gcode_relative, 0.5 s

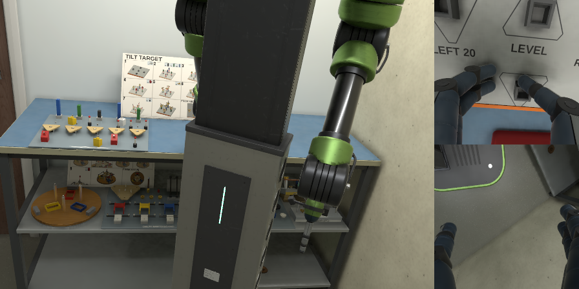R 129 -221 758, 20 0 -98, 98 0 20, 126, tips 0 -75 146, 12 74 147, -12 74 147. L 640 183 883, 0 0 -100, 50 -86 0, 27, tips 0 23 145, 12 -21 146, -12 -21 146. Base. Camera -948 -213 1509, 86 28 -42, 36 -93 12

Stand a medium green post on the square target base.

T1 G91 G1 X0.1 Y0.7 Z0.2
T2 G91 G1 X-24.4 Y-7.6 Z-0.3 A0.0 B0.0 C0.0 S26.5
T2 M100 (thumb) 0.0 -1.1 -0.3
M100 (base) 0.4 0.2 0.0
